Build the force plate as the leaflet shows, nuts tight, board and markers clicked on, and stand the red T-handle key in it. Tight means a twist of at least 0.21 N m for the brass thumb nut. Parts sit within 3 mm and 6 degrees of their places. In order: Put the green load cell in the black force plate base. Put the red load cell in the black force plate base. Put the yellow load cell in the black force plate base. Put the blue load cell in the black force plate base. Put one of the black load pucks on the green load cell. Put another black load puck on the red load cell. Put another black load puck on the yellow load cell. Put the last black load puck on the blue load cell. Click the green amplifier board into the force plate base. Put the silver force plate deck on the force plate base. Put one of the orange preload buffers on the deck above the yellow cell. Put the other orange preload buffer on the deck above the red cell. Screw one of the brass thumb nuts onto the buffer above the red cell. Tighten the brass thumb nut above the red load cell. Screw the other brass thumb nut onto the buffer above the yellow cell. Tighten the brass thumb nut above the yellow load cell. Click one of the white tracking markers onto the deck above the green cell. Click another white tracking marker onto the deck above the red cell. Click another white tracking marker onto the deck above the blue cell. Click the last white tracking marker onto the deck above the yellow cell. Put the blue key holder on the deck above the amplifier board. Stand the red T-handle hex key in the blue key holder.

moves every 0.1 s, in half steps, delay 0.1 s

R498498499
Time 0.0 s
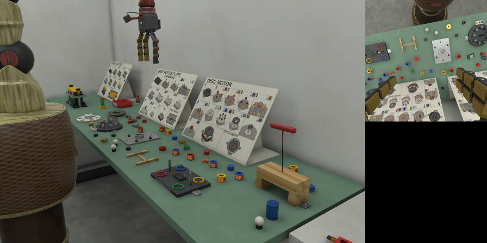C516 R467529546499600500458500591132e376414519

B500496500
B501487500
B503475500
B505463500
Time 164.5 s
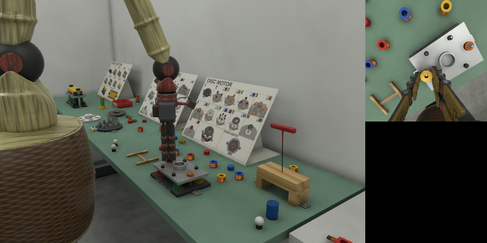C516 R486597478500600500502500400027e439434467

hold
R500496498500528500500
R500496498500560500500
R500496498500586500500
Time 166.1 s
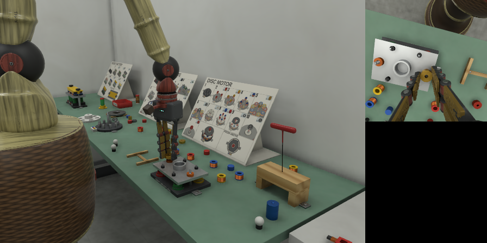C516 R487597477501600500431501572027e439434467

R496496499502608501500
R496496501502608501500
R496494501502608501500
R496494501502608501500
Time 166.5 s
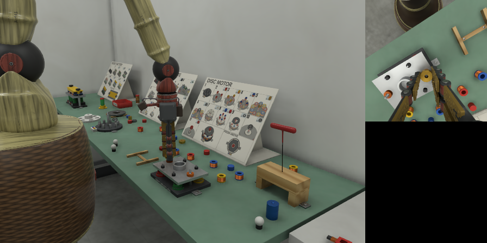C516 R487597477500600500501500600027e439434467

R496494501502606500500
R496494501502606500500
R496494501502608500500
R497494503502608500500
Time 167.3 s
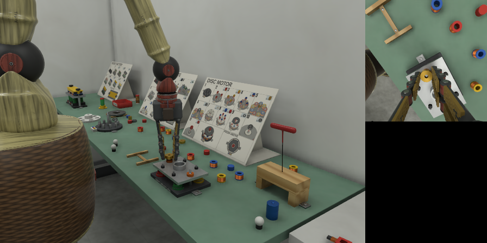C516 R487597477500600499600500500027e439434467

R498494500502606500500
R498494500502608500500
R498494500500604500500
R498494500500586500500
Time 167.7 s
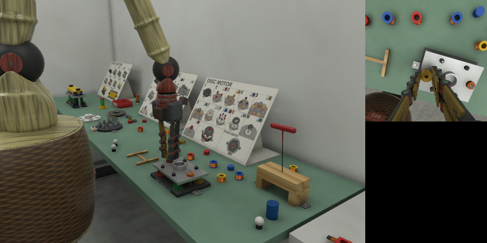C516 R486598477500600500572500430027e439434467

R500494500500564500510
R500494500500536500500
hold
hold
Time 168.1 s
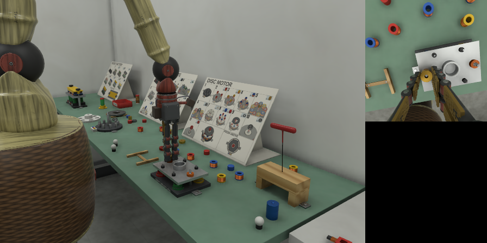C516 R486598478500600500540500408027e439434467

hold
hold
hold
hold
hold
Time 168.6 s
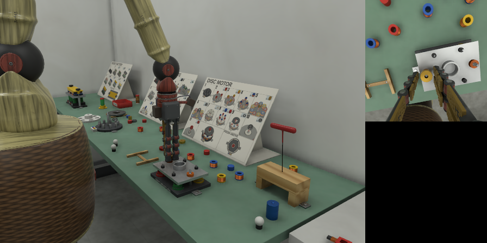C516 R487597478500600500540500408037e439434467

hold
R496498499
hold
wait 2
R500498500500486500500
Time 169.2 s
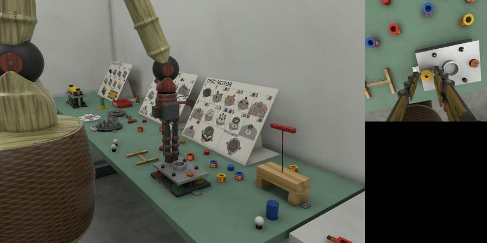C516 R486597478500600500540500408037e439434467

R500498500500464500500
R500498498500432500500
R498496499500406500500
R498496499500394498500
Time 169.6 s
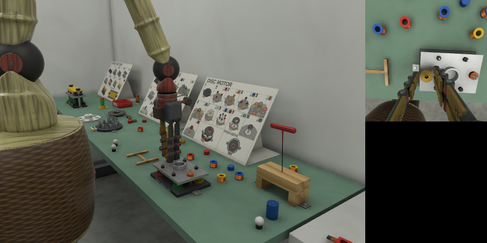C516 R487597478500600500569500427037e440434467

R498496499500392498500
R498498499500390500500
R500498500500390500500
R500498500500390500500
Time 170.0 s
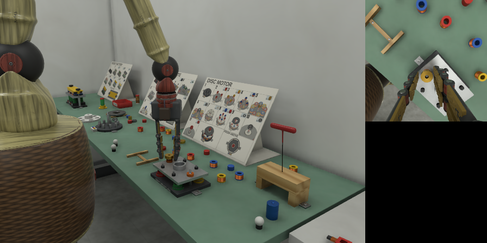C516 R486597478500600500600500497037e439434467

R498498499498390500500
R498496499498390500500
R498496499500390500500
R500496498500390500500
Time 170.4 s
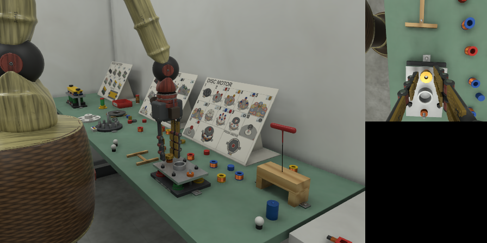C516 R486597478500600500572500570037e439434467

R500498498500390500500
R500498498500390500500
R498498499500390498500
R498498499500390498500
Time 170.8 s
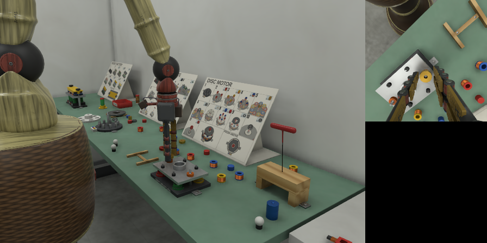C516 R487597478500600500501500600037e439434467

R498496500498390500500
R500496500498390500500
R500498500500390500500
R498498499500392500500
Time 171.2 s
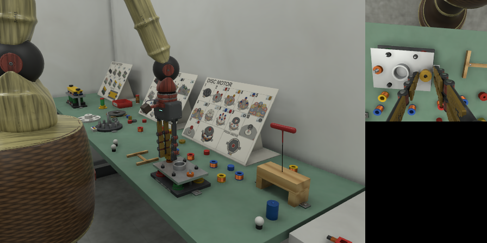C516 R487597478500600500429500570037e439434467

R498496499500392498500
R498496499500390498500
R498498499500390500500
R498498499498390500500
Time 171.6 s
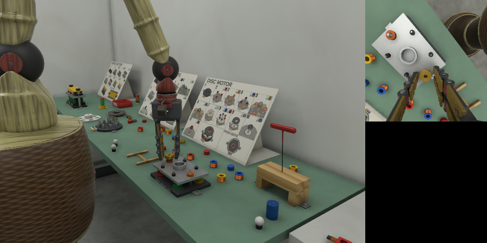C516 R486597478500600500400500499037e439434467

R500498498498390499500
R498496499500390498500
R498496499500390500500
R498496500500390500500
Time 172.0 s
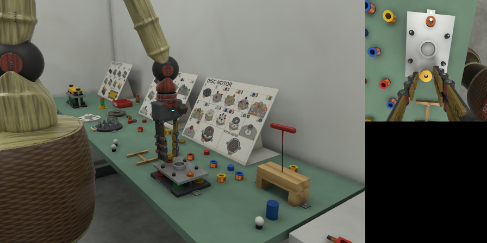C516 R486597478500600500431500428037e439434467

R500498500500394500500
R500498498500412500500
R498498499500436500500
R498496499500466500500
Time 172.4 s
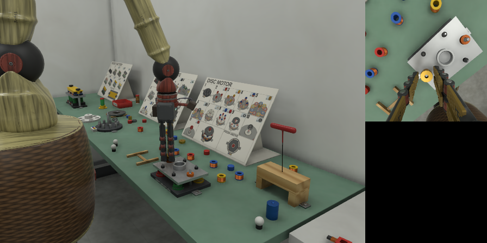C516 R487597478500600500493500400037e439435467

R498496499500488498500
hold
R498498500500500500463
hold
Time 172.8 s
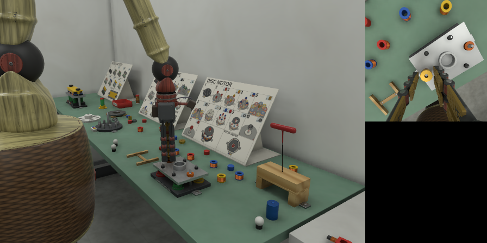C516 R486597478500600500503500400037e439434467

hold
hold
hold
hold
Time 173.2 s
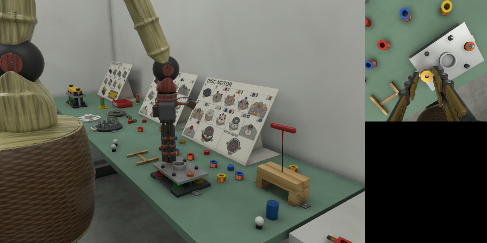C516 R487597478500600500503500400032e439434467

hold
hold
hold
hold
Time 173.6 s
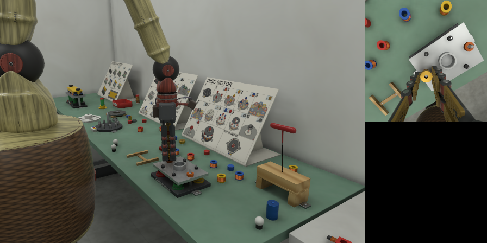C516 R487597478500600500503500400027e439435467

hold
hold
R496496501500530500500
R496496501500560500500
